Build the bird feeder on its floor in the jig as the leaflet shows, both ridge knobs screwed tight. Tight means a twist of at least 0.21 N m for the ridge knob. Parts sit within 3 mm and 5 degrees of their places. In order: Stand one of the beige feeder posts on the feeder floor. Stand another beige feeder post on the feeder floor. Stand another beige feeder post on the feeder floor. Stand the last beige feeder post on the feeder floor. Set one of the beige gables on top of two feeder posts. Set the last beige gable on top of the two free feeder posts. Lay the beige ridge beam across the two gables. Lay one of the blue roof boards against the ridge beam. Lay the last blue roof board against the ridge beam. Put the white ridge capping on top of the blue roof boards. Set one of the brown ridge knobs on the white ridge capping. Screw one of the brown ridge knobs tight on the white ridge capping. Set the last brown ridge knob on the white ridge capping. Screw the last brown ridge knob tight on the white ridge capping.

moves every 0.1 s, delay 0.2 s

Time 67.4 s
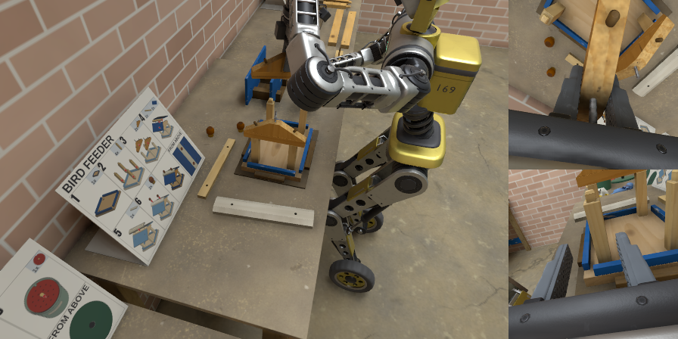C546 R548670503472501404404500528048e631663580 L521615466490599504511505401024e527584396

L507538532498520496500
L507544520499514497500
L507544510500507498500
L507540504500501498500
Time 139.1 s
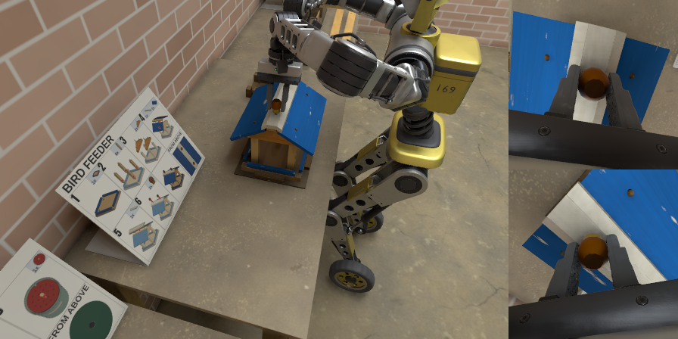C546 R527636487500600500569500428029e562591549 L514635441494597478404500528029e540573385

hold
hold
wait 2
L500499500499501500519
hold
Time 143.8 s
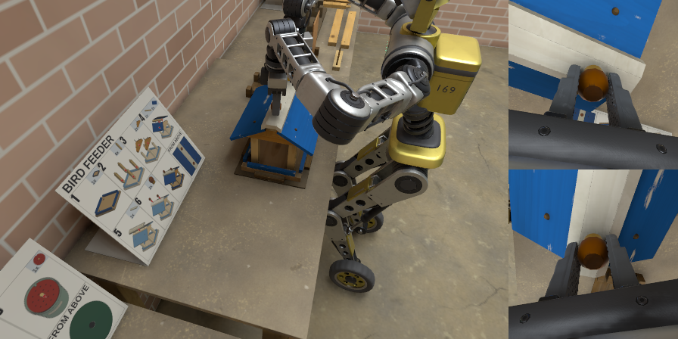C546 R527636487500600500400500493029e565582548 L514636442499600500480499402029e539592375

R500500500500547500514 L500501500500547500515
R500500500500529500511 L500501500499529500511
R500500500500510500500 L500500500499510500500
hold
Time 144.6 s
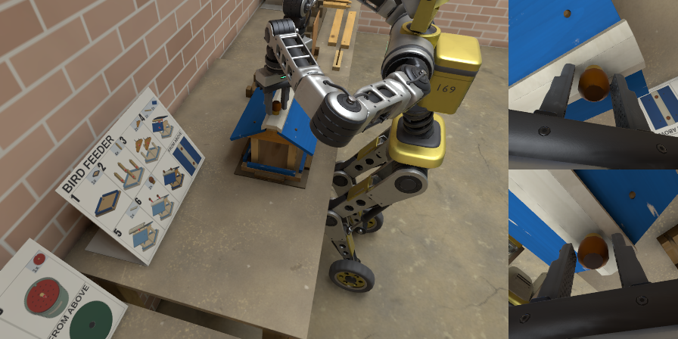C546 R527636487500600500427500568040e567577547 L514637442500600499415499448040e538593375

R499500500500448500500 L499500500501447501500
R500500500500447500500 L500500499500447501500
R501500501500447500500 L501500500500447500500e501496501
R500500501500447500500 L500500500500447500500
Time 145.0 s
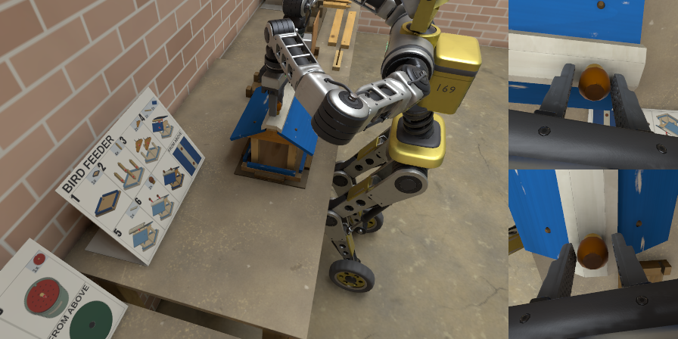C546 R527636487500600500400500503040e565581548 L514637442500600500471500404040e538592375

R500500500500447500500 L500500500500447500500
R500501499500447500500 L500500500500447500500
R500501500500447500500 L500500500500447500500e502494500
R500500500500447500500 L500500500500447501500
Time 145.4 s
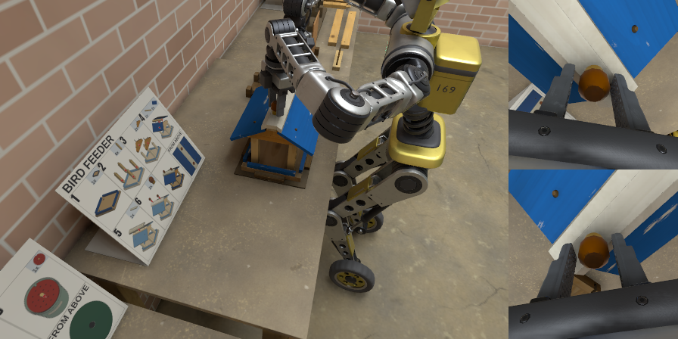C546 R527636487500600500422500437040e564585549 L514637442500600499540499408040e539591375

R500499500500447500500 L500500500500447501500
R500500500500447500500e498505499 L500500500501447500500
R500500500500447500500 L500500500501447500500
R500500500500447500500 L500500500500447501500e502495500
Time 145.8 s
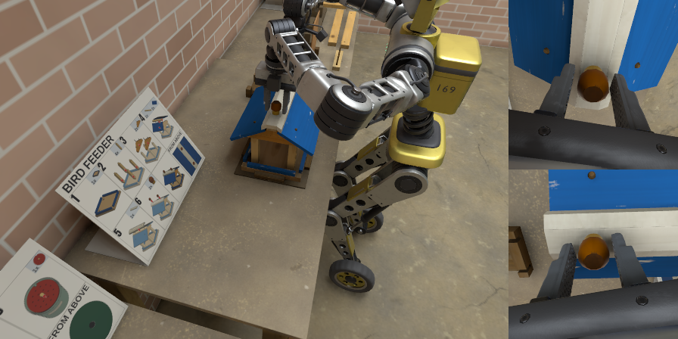C546 R527636487500600500502500400040e563589550 L514637442500600499597500475040e539589375

R500500500500451500460 L500500500500451501460
R500500500500470500500 L500500500500470500500
R500501500500489500500
L500500500500498500500
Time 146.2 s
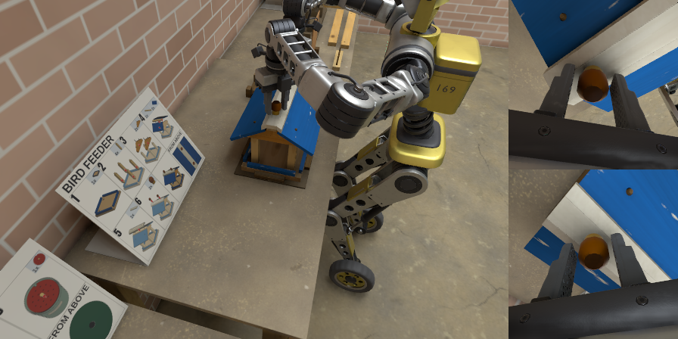C546 R527636487500600500572500431029e562592550 L514637442499600500586501551035e540588375

hold
hold
R500501500500523500500 L500500500500523499500
R500501500500546500500 L500500500499546499500
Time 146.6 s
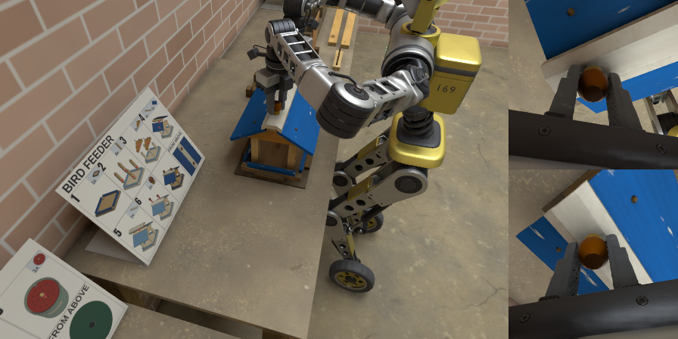C546 R527636487500600500579500438029e562592550 L514637442499600500581501559029e540588375

R500501500500553500500 L500500500499553500500e499501500
R500501500500553500500 L500500500500553500500
R500501500500553500500e503490500 L500500499500553499500
R500501500500553500500 L500500499499553500500
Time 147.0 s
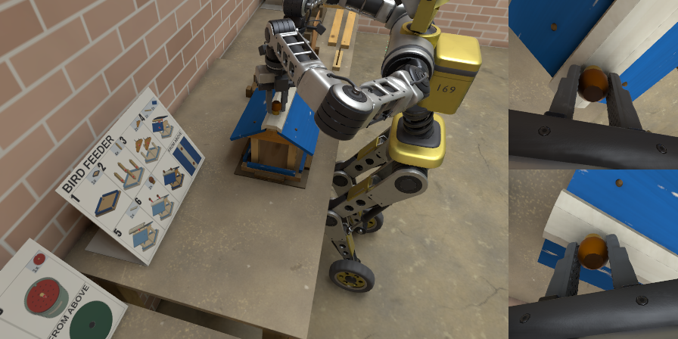C546 R527636487500600500536500407029e563590550 L514637442499600500600501509029e539589375

R500501500500553500500 L500500500499553500500e499501500
R500500500500553499500 L500500500499553500500
R500500500500553500500 L500500500500553500500
R500500500500554500500 L499500500500553500500
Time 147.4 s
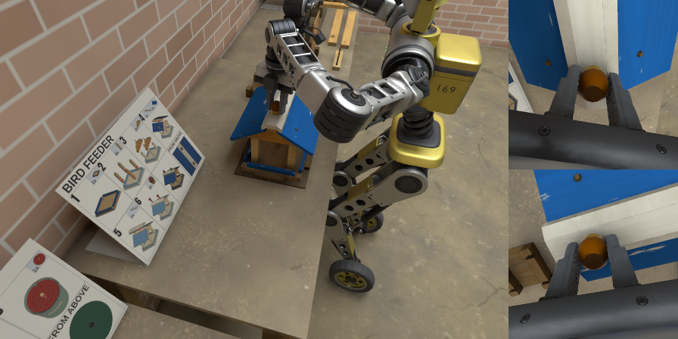C546 R527636487500600500457500410029e564586549 L514637442500600500575500434029e539590375

R500500500500554499500 L499500500500553500500e500499501
R500500500500553499500 L500500500499553500500
R500500500500553500500 L500500500499553500500
R500500500500553500500e504487496 L500500500500554500500
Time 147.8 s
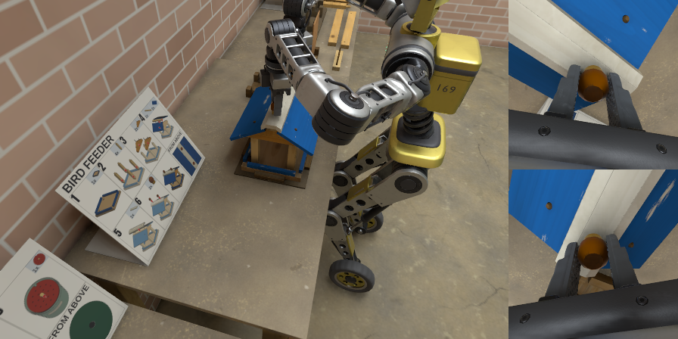C546 R527636487500600500405500470029e565583549 L514637442500600500504500400029e539592375

R500500500500553499500 L499500500500553500500
R500500500500549500514 L500500500500549500514
R500500500500531500511 L499500501500531500511
L500500500
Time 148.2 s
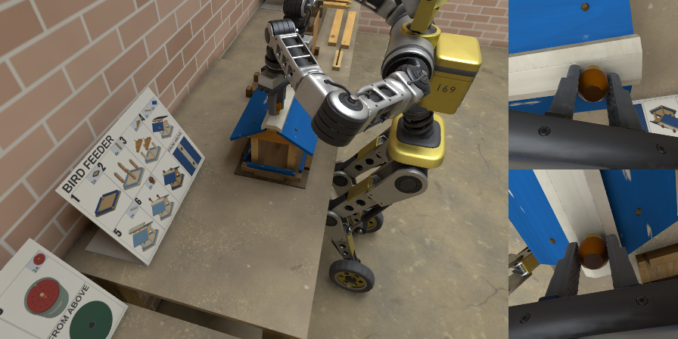C546 R527636487500600500412500548029e566578548 L514637442500600500430500428029e538593375

hold
R501500500500496500500 L500500500500496500500
R501500500500477500500 L500500500500478500500e501497500
R500500500500457500500 L500500500500458500500
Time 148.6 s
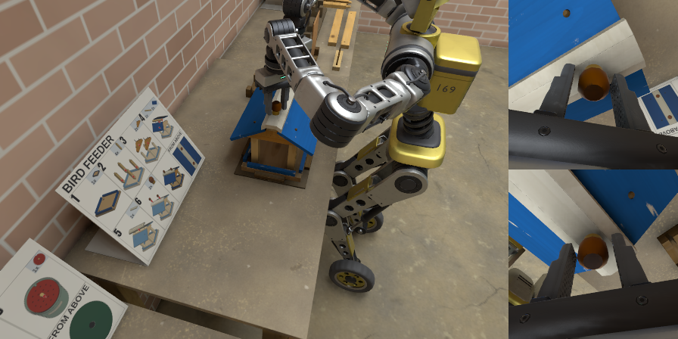C546 R527636487500600500429500570040e567577547 L514637442500600500413500450040e538594375

R499500500500449500500 L500500500500449501500
R499500500500448500500 L500500500500447500500e502494500
R500501500500447500500 L500500500500446500500
R500500501500447500500 L500500500500447500500
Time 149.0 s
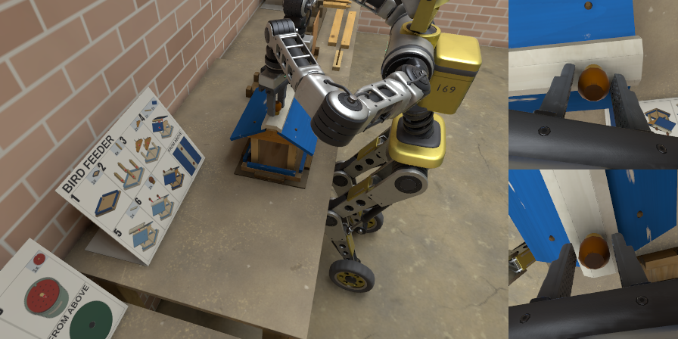C546 R527636487500600500403500524040e566580548 L514637442500600499451499413040e538593375

R500500501500447500500 L500500500500447500500
R500500500500447500500e498506500 L500500500500447500500
R500500500500447500500 L500500500500447501500e502496499
R500500499500447500500 L500500500500447501500
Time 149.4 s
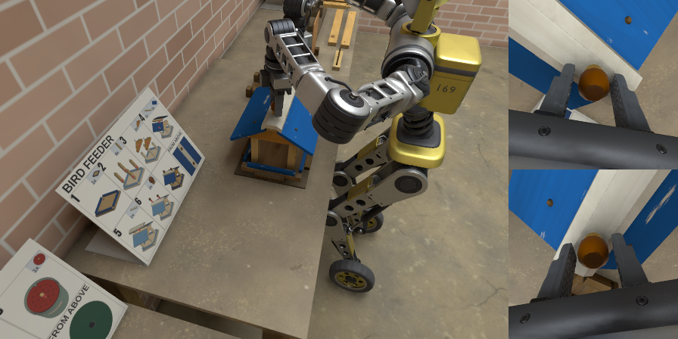C546 R527636487500600499416500446040e564585549 L514637442500600499530499405040e539591375

R500501499500447500500 L500500500500447500500
R500500500500447500500 L500501500501447500500e502496500
R500500500500447500500 L500500500500447501500
R500500500500447500500 L500499500500447501500
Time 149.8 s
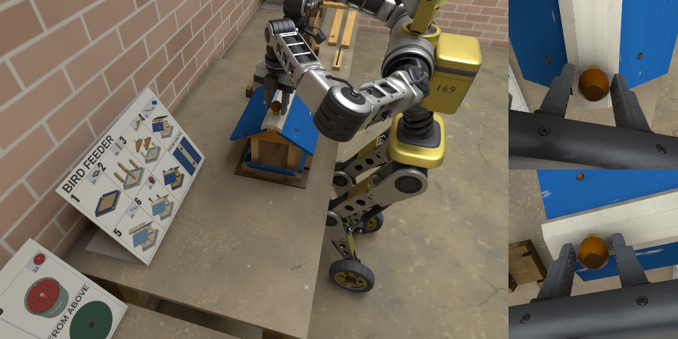C546 R527636487500600500481500402040e563588549 L514637442500600499590500456040e539590375

R500500500500447500500 L500500500500447500500
R500500500500451501460 L500500500500451500460e502496499
R501500500500469500500 L500500500500469500500
hold
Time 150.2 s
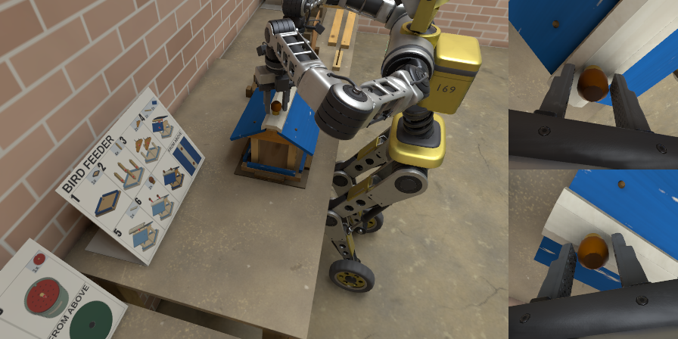C546 R527636487501600500558499419040e562592549 L514637442500600499594500534040e539589375

hold
R500500500500500500500
hold
hold
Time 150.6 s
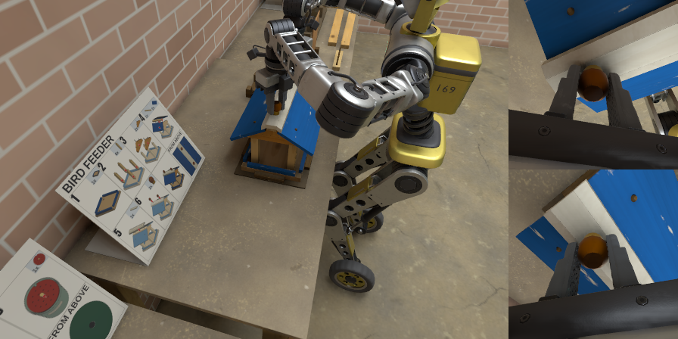C546 R527636487500600500578500438029e562592549 L514637442500600499581500559029e540588375

R500500500500522500500 L500500500500522500500
R500500500500545500500 L500500500500545500500
R500500500500553500500 L500500500500553500500e499503500
R500500500500553500500e503489500 L500500500500553500500
R500500500500553500500 L500500500500553500500
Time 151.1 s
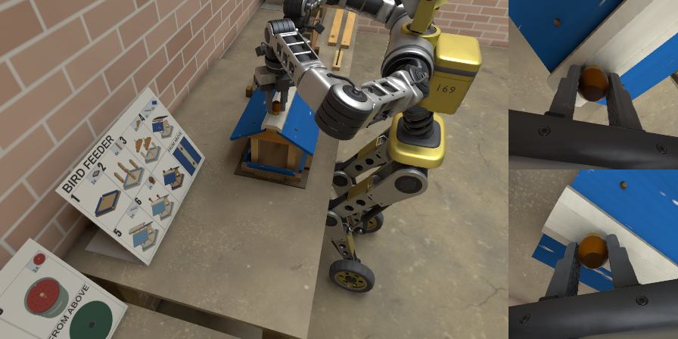C546 R527636487500600500553500415029e562592549 L514637442500600499596500529029e539589375

R500500500500553500500 L500500500500553499500
R500500500500553500500 L500500500500553499500e499501501
R500500500500553499500 L500500500500553500500
R500500500500553500500 L500500500500553500500
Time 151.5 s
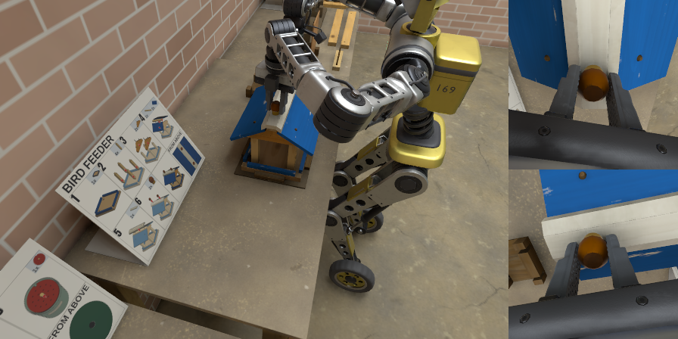C546 R527636487500600500466500406029e563588549 L514637442500600500581500442029e539591375

R501500500500553500500 L500500500499553499500
R500500500500553500500 L500500501499553499500e499500500
R500500500500553500500 L500500500500553500500
R500500500500553500500 L500500500500553499500
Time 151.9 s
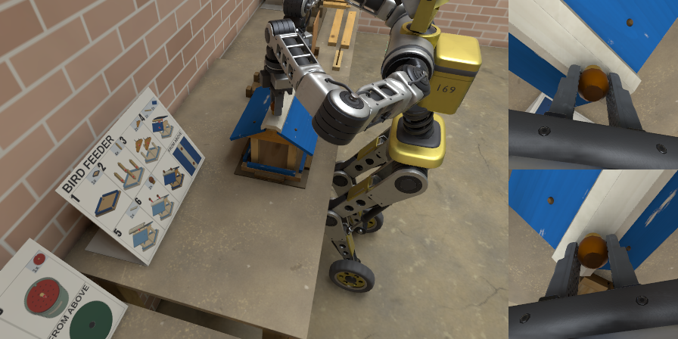C546 R527636487500600500408500460029e564584549 L514637442500600500514500401029e539592375

R500500500500553500500e504488497 L500500500499553499500
R500500500500553500500 L500500500499553500500
R500500500500549500514 L500500500500549500515e500500500
R500500500500530500511 L500500500500530500511
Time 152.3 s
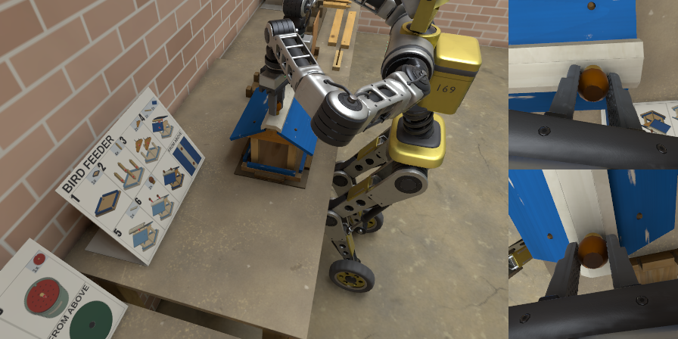C546 R527636487500600500408500539029e566580548 L514637442500600499438499422029e538593375

R500500500500510500500 L500499500500510500500
hold
R500500500500496500500 L499500500500496500500
R500500500500478500500 L500500501500478500500
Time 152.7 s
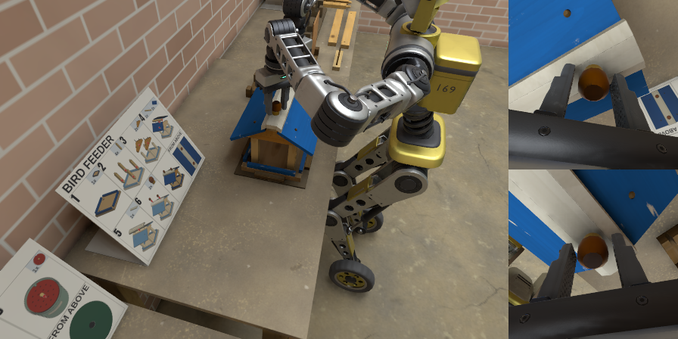C546 R527636487500600500428500570040e567577547 L514636442500600500414500449040e538593375

R500500500500458500500 L500501501500458500500
R500500500500448500500 L500500500500449500500
R500500500500447500500 L500500500500447500500e502495500
R500500500500447500500e498508502 L500500500500446500500
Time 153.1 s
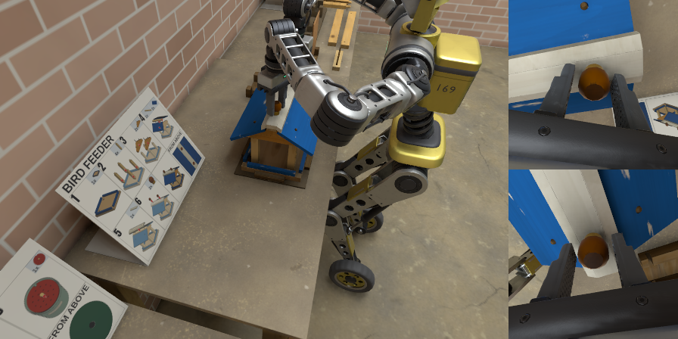C546 R527636487500600500406500533040e566579548 L514637442500600500443500418040e538593375

R500500500500447500500 L500500500500447500500
R500500500500447500500 L500500499500447501500
R500500500500447500500 L500500499500447501500
R500500501500447500500 L500500500500447500500e501496500
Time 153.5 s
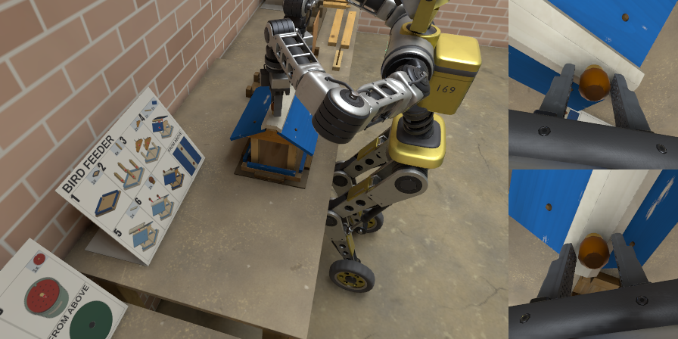C546 R527636487500600500411500454040e565584549 L514637442500600500520500402040e539591375

R500500500500447500500 L500500500500447500500
R499500500500447500500 L500500501500447500500
R500500500500447500500 L500500500500447500500e501497500
R500500500500447500500 L500500500500447501500
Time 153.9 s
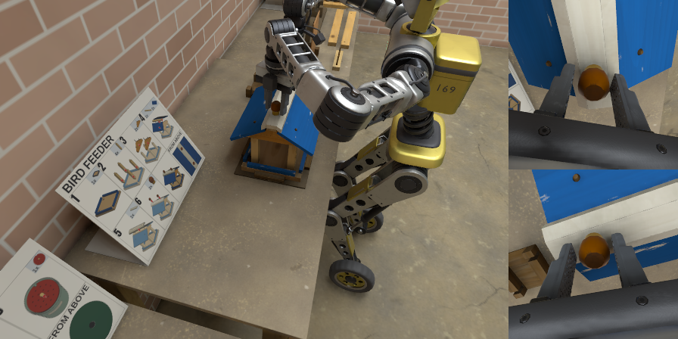C546 R527636487500600500472500404040e563588550 L514637442500600499585500447040e539590375

R500500500500447500500 L500499500500447501500e503494499
R500500500501447500500 L500500500500447500500
R501500500501451500460 L500500500500451501460
R501501500500470500500 L500500500500470501500
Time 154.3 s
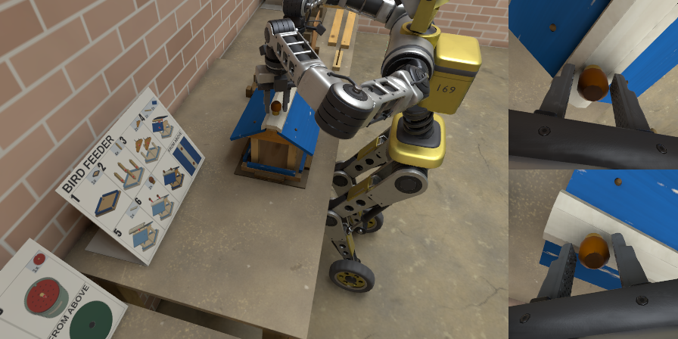C546 R527636487500600500550500414040e562591550 L514636442500600499597500525040e540589375

R500500500500490500500 L500500500501489500500
hold
R500500500500500500500
hold
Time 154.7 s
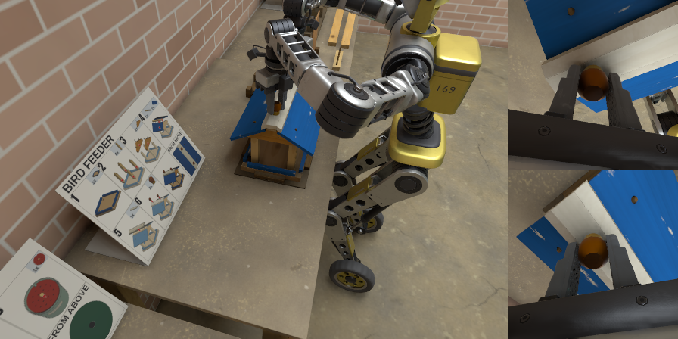C546 R527636487500600500578500438029e562593549 L514637442500600500580500559029e540588375

hold
R500500500500523500500 L500500500500523500500
R500500500500545500500e503492502 L500500500500546500500
R500500500500552500500 L500500500500553500500
R500500500500553500500 L500500500500553500500e500501500
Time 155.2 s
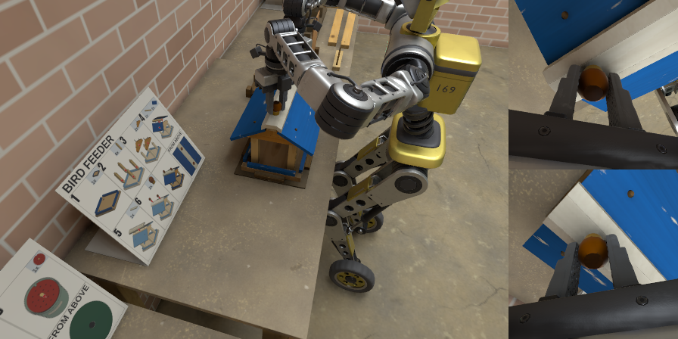C546 R527636487500600500561500421029e562592549 L514637442500600499592500538029e540589375

R500500500500553500500 L500500500500553500500
R500500500500553500500 L500500500500553500500
R499500500500553500500 L500500500500553499500
R499500500500553500500 L500500500500553499500e499500501
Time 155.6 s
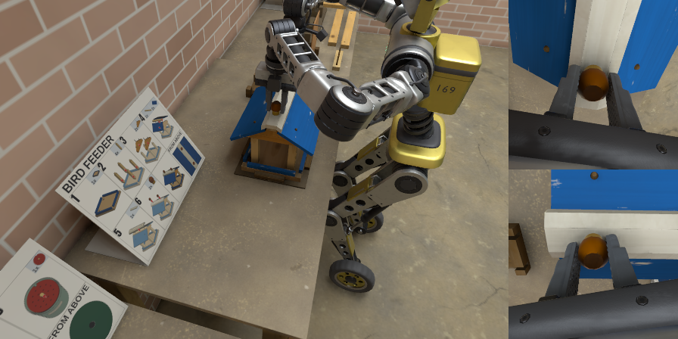C546 R527636487500600500486500401029e563589549 L514637442500600500591500460029e539590375

R500500500500554500500 L500500500500553500500
R500500500500554500500 L500500500500553500500
R500500500500553500500e504489499 L500500500499553499500
R500500500500553500500 L500500500499553499500
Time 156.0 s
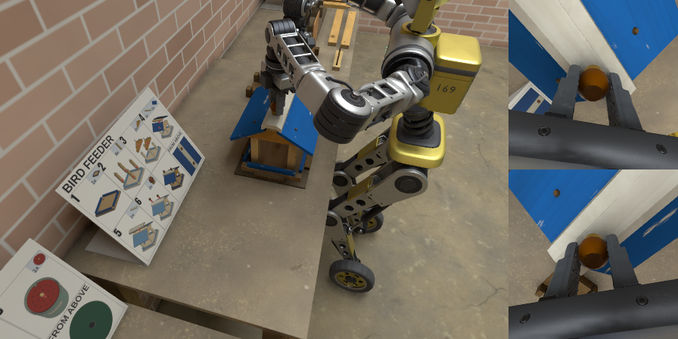C546 R527636487500600500418500443029e564586549 L514637442500600500534500406029e539591375

R500500500500553500500 L500500500500553500500e500501500
R500500500500553500500 L500500500500553499500
R500500500500553500500 L500500500499553500500
R500500500500549500515 L500500500499550500514
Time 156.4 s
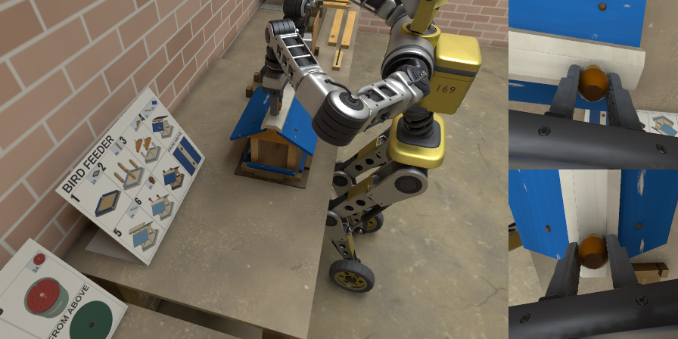C546 R527636487500600499402500520029e565581549 L514637442500600500455500411029e539592375

R500500500500530500511 L500500500500531500511e500499501
R500500500500511500500 L500500500500511500500
hold
R500500500500496500500 L500500500500496500500
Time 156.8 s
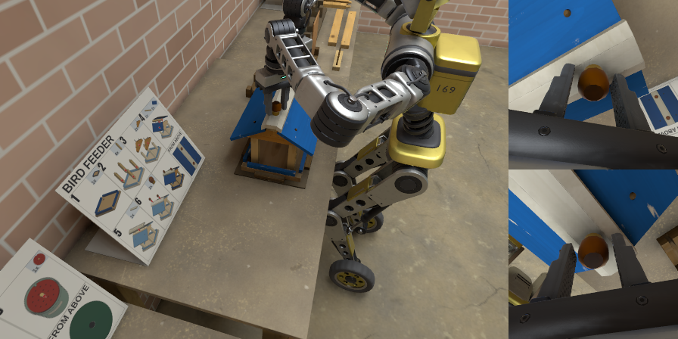C546 R527636487500600499428500570040e567578548 L514637442500600500414499450040e538593375

R500500500500477500500 L500500500500477500500
R500500500500457500500e497506501 L500500500500457500500
R500500501500448500500 L500500500500448500500
R500500500500447500500 L500500500500447500500
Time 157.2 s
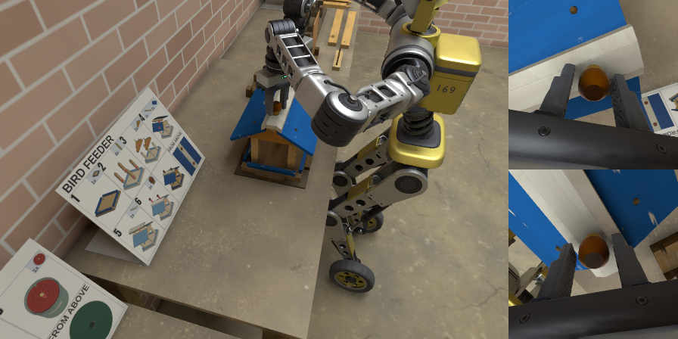C546 R527636487500600499414500551040e566579548 L514637442500600499428499431040e538593375

R500500500500447500500 L500500500500447500500e501497500
R500500500500447500500 L500500500500447500500
R500500501500447500500 L500500500500447501500
R500501500500447500500 L500500500500447501500e502495500
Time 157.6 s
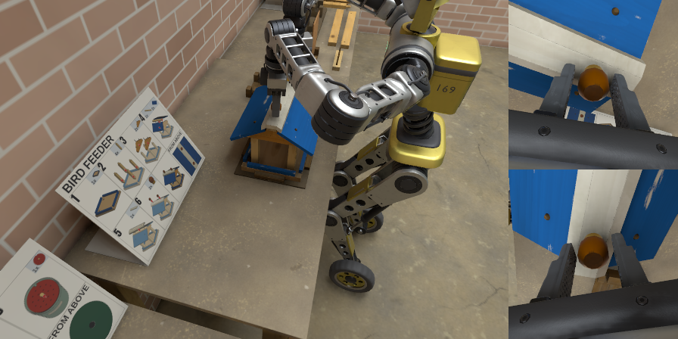C546 R527636487500600499404500473040e565583549 L514637442500600499500499400040e538592375

R499501500500447500500 L500500500500447500500
R500500499500447500500 L500500500501447500500
R500500500500447500500 L500500500501447500500
R501500500500447500500e499504500 L500500500500447501500e502495499
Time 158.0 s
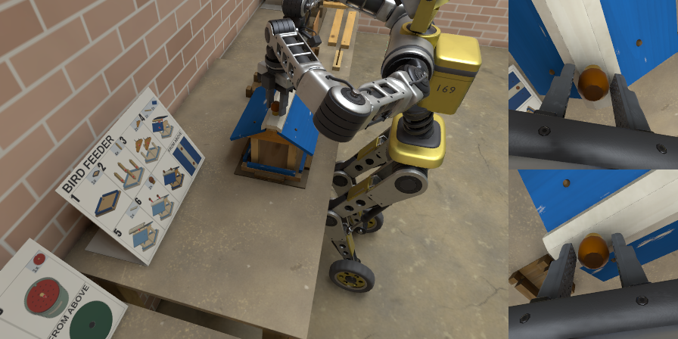C546 R527636487501600500453500412040e563587549 L514637442500600499572499431040e539590375

R500500500500447501500 L500500500500447501500
R500500500500447501500 L500500500500447500500
R500500500500447500500 L500500500500446500500
R500500500500450500460 L500500500500450500460e501495501
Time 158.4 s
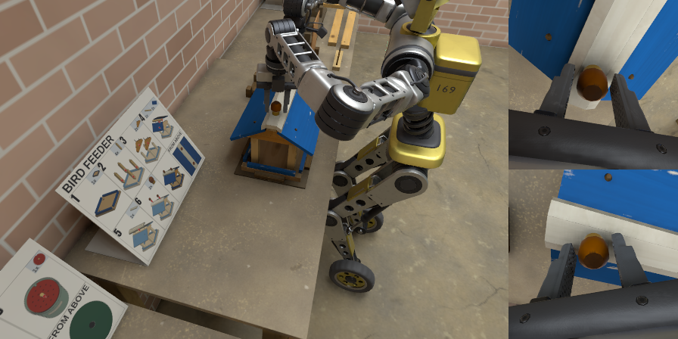C546 R527636487500600500532500405040e563590550 L514637442499600500600501505040e540589375

R500500500500469500500 L500500500500470500500
L500500500500490500500
hold
R500500500500500500500
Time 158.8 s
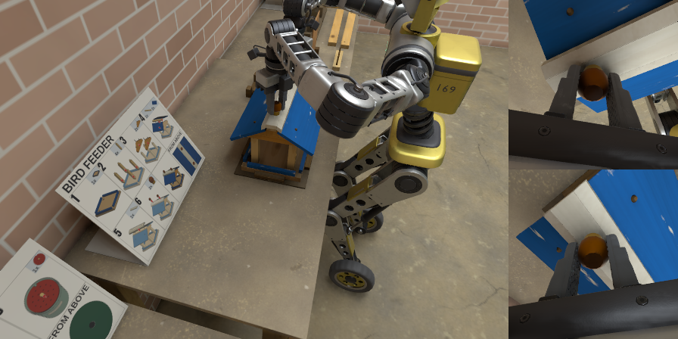C546 R527636487500600500578500438029e562592550 L514637442500600500581500559029e540588375

hold
L500500500500500500500
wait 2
R500500500500522500500 L500500500500522500500
R500500500500545500500 L500500500500545500500
R500500500500553500500 L500500500500553500500e499502501
R500500500500553500500 L500500500500553500500
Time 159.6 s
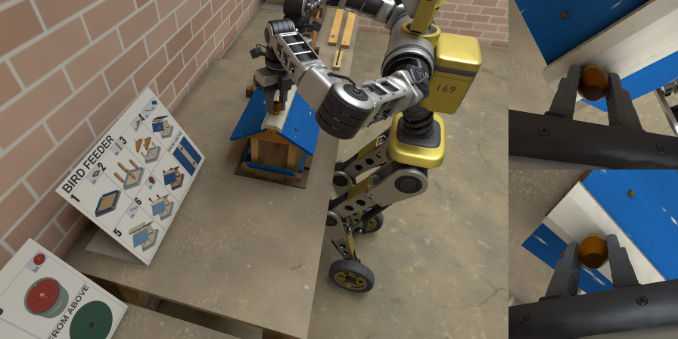C546 R527636487500600500562500422029e562592550 L514637442500600500592500539029e540588375

R500500500500553500500 L500500500500553500500
R500500500500553499500e503489499 L500499500500553500500
R500500500500553499500 L500499500500553500500
R500500500500553500500 L500499501500553500500e499500501
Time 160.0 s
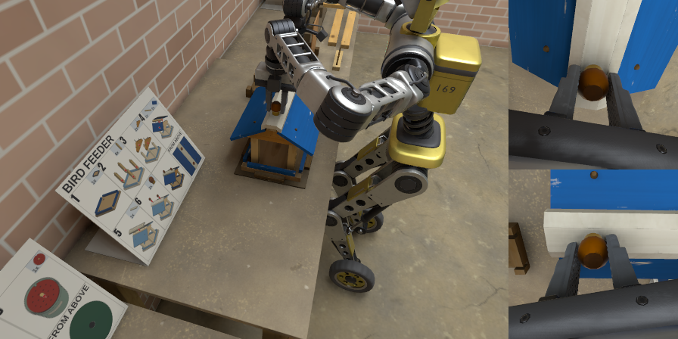C546 R527636487500600500486500401029e563590550 L514637442500600500592500460029e539590375

R500500500500553500500 L500499501500553500500
R500500500500553500500 L500499501500553500500
R500500500500553500500 L500499500500553500500e500501500
R500500500500553500500 L500499500500553500500
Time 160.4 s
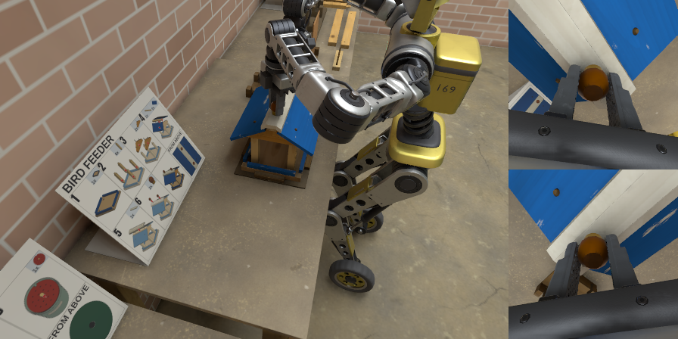C546 R527636487500600500419500442029e564585549 L514637442500600499534500406029e539591375

R500500500500553500500 L500499500500553500500
R500500500500553500500 L500499500500553500500
R500500500500553500500 L500499500500553500500e499502501
R500500500500550500514 L500499500500550500515
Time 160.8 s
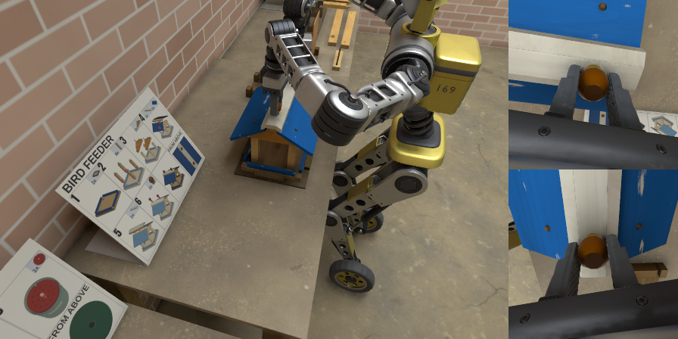C546 R527636487500600500402500519029e565582549 L514637442500600500456500410029e538592375

R500499500500531500511 L500499500500531500511
hold
R500500500500501500500 L500501500499502500500
R500501500500496500500 L500501500499497500500
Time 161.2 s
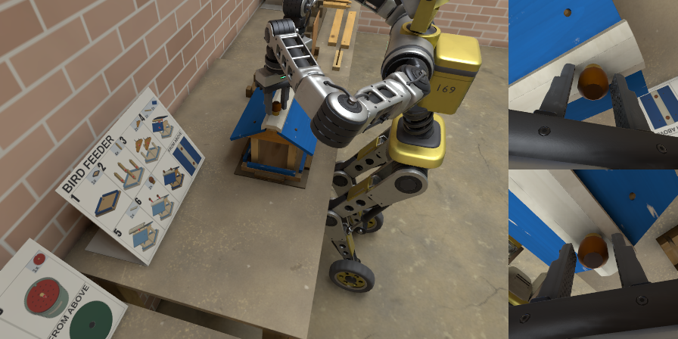C546 R527636487500600500428500569040e566578548 L514636442500600500414500449040e538594375

R500501500500478500500 L500500500500477500500e501496500
R501500500500458500500 L500500500500457500500
R500500500500448500500 L500500501500449500500
R499500500500447500500e497508501 L500500500500447500500
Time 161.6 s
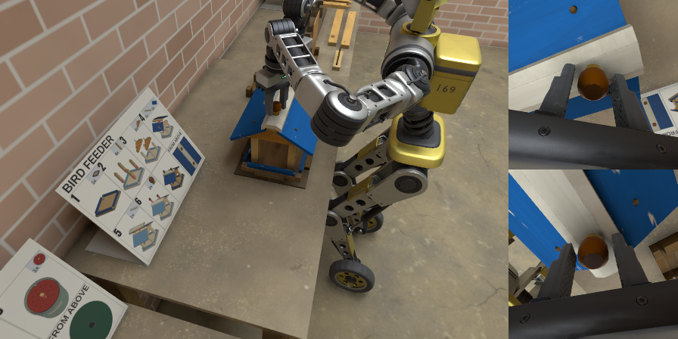C546 R527636487500600500414500551040e566579548 L514637442500600499428499431040e538593375

R499500500500447500500 L500500500501446501500
R501500500500447500500 L500500500501447501500e503496499
R500500501500447500500 L500500500500447500500
R500500500500447500500 L500499500500447500500
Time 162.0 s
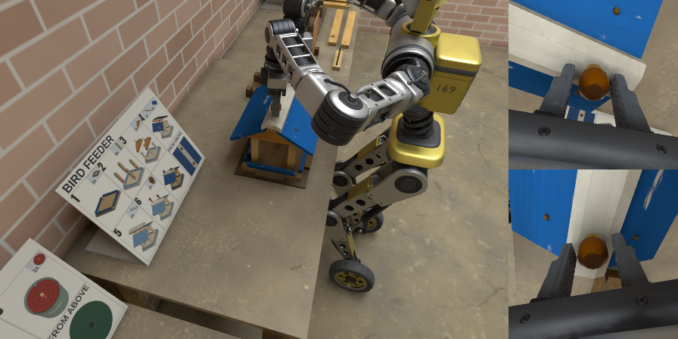C546 R527636487500600500404500473040e565583549 L514637442500600500501500400040e538592375

R500500500500447500500 L500500500500447500500
R501500499500447500500 L500500500500447500500e501496500
R500500500500447500500 L500500500500447500500
R500500500500447500500 L500500500500447501500
